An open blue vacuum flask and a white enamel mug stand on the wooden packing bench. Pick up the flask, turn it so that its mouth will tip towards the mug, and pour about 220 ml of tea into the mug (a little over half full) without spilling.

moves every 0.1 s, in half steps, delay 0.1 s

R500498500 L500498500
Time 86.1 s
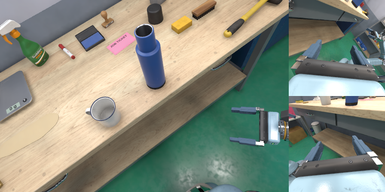C559 R547658305406524526524489596094e642676229 L427659231538536585588457479094e476649145

R493482503501502502500
R483458510500504504500
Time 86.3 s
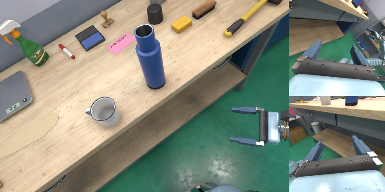C559 R547658305406524526524489596094e642676229 L427659231538536585588457479094e476649145

R468432522499508507500
R456414532500510509500
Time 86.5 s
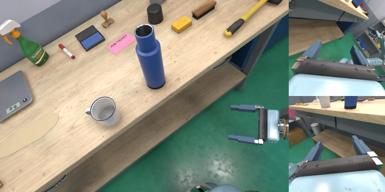C559 R545654307406522527526489596094e641675230 L427659231538536585588457479094e476649145

R446406539501512511500
R438404546500514513500e447446537
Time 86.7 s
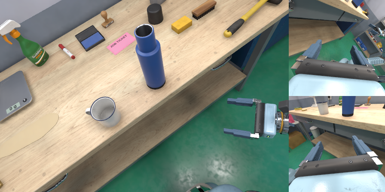C559 R540645310407520531529490595094e637669232 L427659231538536585588457479094e476649145

R432408548500514513500
R427412551500514513500
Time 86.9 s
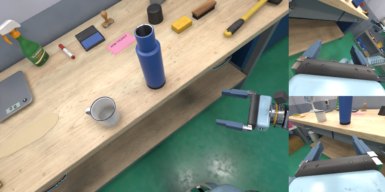C559 R534636315408516535534492594094e632664236 L427660231538536585588457479094e476649145

R424422554500514513500
R418428559501514515500
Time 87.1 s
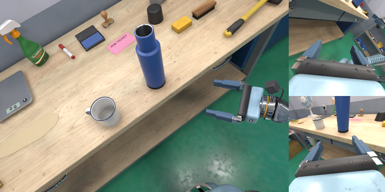C559 R527628320409513539538493592094e625658240 L427660231538536585588457479094e476649145

R414438561501514515500
R414448561501516515500
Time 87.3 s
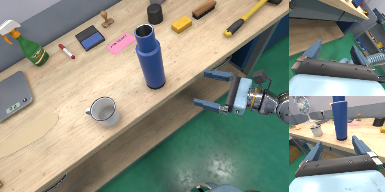C559 R518622326410509543543495590094e617654244 L427660231538536585588457479094e476649145

R420462554501514515500
R429474547500514513500
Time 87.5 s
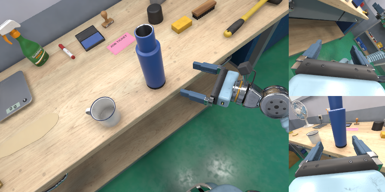C559 R510617332412505547547497588094e610650249 L427660231538536585588457479094e476649145

R455486531501510511500
R480492514
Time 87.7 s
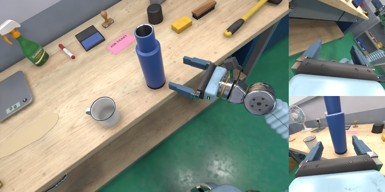C559 R503615336414502551551499586094e603648252 L427660231538536585588457479094e476649145

R497496504
hold
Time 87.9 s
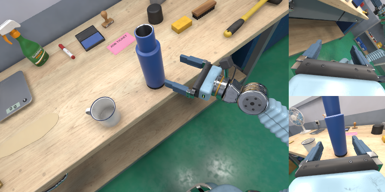C559 R502615338414500552552500586094e601647253 L427660231538536585588457479094e476649145

hold
hold
hold
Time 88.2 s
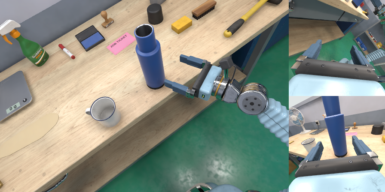C559 R502615338414500552552500586094e601647253 L427660231538536585588457479094e476649145

R504494498
hold
R504494498
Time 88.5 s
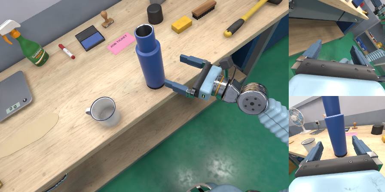C559 R502615338414500552552500586094e601647253 L427660231538536585588457479094e476649145

hold
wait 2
R481502511
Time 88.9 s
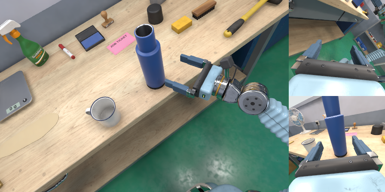C559 R502615338415500552552500585094e601647253 L427660231538536585588457479094e476649145

R458508524
R434510538
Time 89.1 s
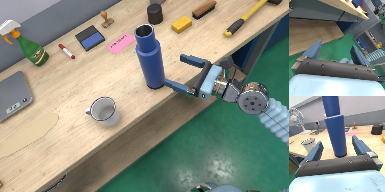C559 R501615338414500552552500586094e600647254 L427660231538536585588457479094e476649145

R424506545500500500500
R422502546
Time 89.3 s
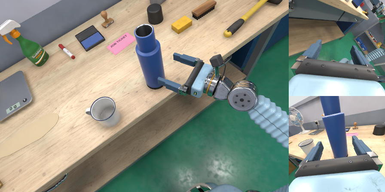C559 R495616342414500552552500586094e595646257 L427660231538536585588457479094e476649145

R431500542
R445496533
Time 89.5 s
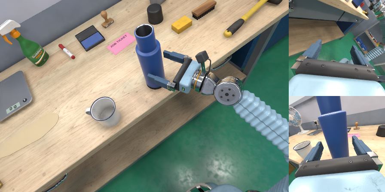C559 R487617347414501552552500586094e587646262 L427660231538536585588457479094e476649145

R460496524
R477496513
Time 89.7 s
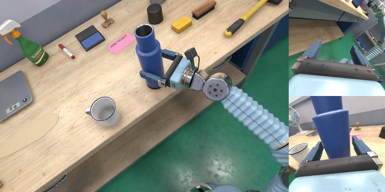C559 R481617351414501552552500586094e581646266 L427660231538536585588457479094e476649145

hold
hold
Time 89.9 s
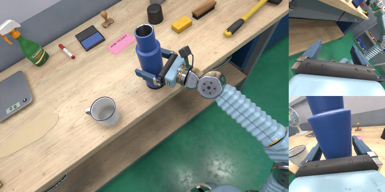C559 R478617352414500552552500586094e578647268 L427660231538536585588457479094e476650145

hold
R501498497500500500462
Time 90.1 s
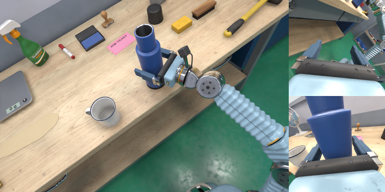C559 R478617353414500552552500586094e578647268 L427660231538536585588457479094e476649145

hold
hold
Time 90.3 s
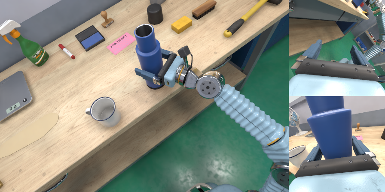C559 R477617352414500552552500586082e578647268 L427660231538536585588457479094e476649145

hold
hold
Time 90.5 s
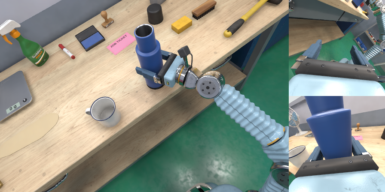C559 R477617353414500552552500586079e578647268 L427660231538536585588457479094e476649145

hold
R502490499
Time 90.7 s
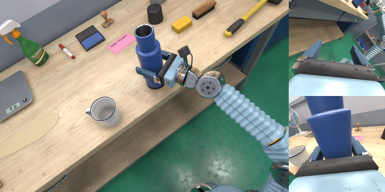C559 R477617353414500552552500586079e578647268 L427660231538536585588457479094e476649145

R504476498
R504460498
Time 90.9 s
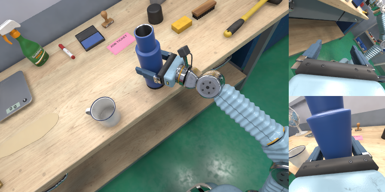C559 R477617353414501552552500586079e578647268 L427660231538536585588457479094e476650145

R505442497
R503448496
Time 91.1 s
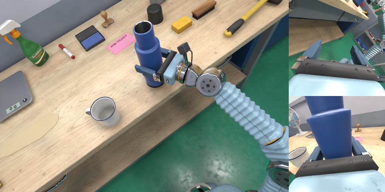C559 R477613353414501552552500586079e576647268 L427660231538536585588457479094e476650145

R503466496
hold
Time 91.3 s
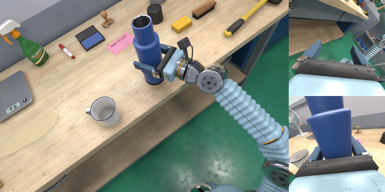C559 R477609352414501552552500586079e574647269 L427660231538536585588457479094e476650145

R504492498
hold
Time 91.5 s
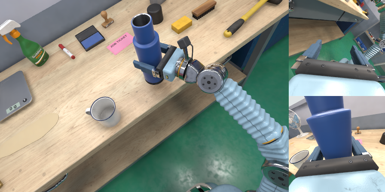C559 R477608352414500552552500586079e573647269 L427660231538536585588457479094e476650145

hold
R496492497507500497500
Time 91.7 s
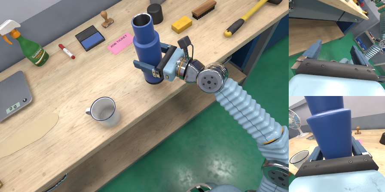C559 R478608352414500552552500586079e573647269 L427660231538536585588457479094e476650145

R491492495514502493500
R486492494523502487500
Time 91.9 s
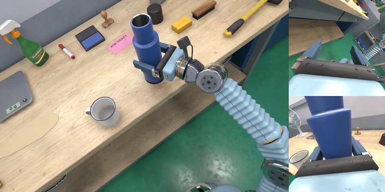C559 R477608352415500552552497585079e573647269 L427660231538536585588457479094e476650145

R481494493528502484500
R477496493531502481500
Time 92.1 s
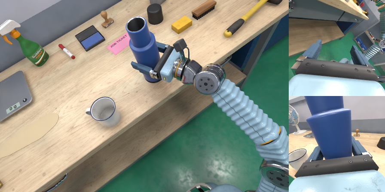C559 R475608352415500553552487584079e572647269 L427660231538536585588457479094e476650145

R473498491533504480500
R472502489534504479500
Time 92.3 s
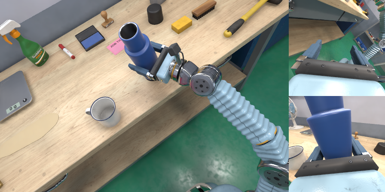C559 R473608352415500553552474582079e570647269 L427660231538536585588457479094e476650145

R470506488536504478500
R469508491535502476500
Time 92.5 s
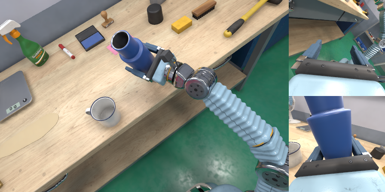C559 R470609351416500555550461577079e569647269 L427660231538536585588457479094e476650145

R469508491533502477500
R472512491533502477500
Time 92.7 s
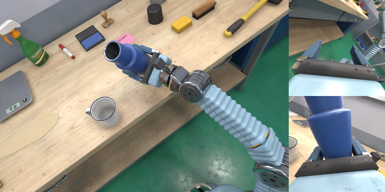C559 R466610350417500555547448571079e567647269 L427660231538536585588457479094e476650145

R471514490534504479500
R472516489533504477500
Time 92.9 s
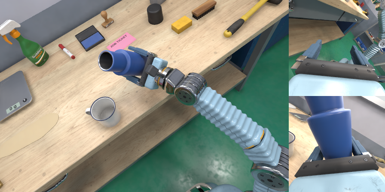C559 R463612349417500556543436564079e566647269 L427660231538536585588457479094e476650145

R475514490533504477500
R480514492532502478500
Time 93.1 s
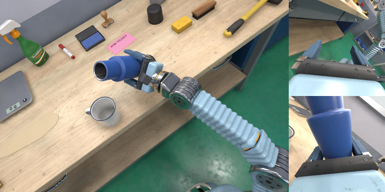C559 R460614348418500557539426556079e564647268 L427660231538536585588457479094e476650145

R484512494529502482500
R488510494522502485500
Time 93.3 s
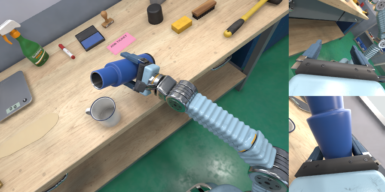C559 R458616348419500558534418547079e563647267 L427660231538536585588457479094e476650145

R491506495516502488500
R496502497509500491500
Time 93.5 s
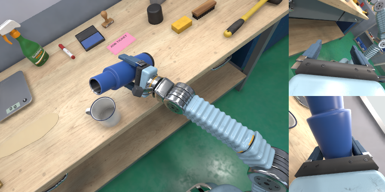C559 R456617347419500559530414541079e563647267 L427660231538536585588457479094e476650145

hold
R504494498502500499500
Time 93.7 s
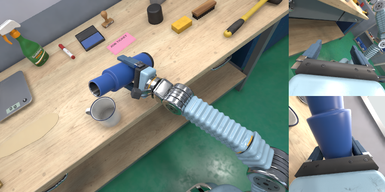C559 R456618347419500559527412538079e562647267 L427660231538536585588457479094e476650145

hold
hold
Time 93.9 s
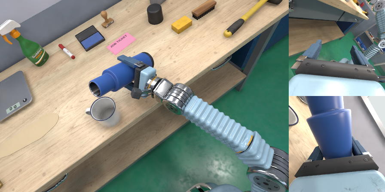C559 R456618347419500559527412538079e562647267 L427660231538536585588457479094e476650145

hold
R506502504508500494500
